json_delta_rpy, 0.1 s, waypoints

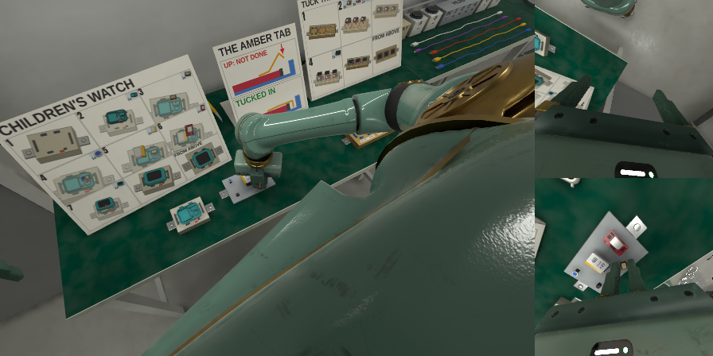R 350 -285 21, 0 0 -100, -77 -64 0, 15. L 411 221 237, 0 0 -100, 0 100 0, 110. Base. Camera 92 -49 627, 36 -37 -86, -72 -70 0

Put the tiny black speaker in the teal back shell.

{"right": {"position": {"x": 0.7, "y": -0.2, "z": -1.8}, "rotation": {"roll": 0.0, "pitch": -0.1, "yaw": -0.1}}, "base": {"forward": -0.3, "left": 0.6, "turn_left": 0.0}}
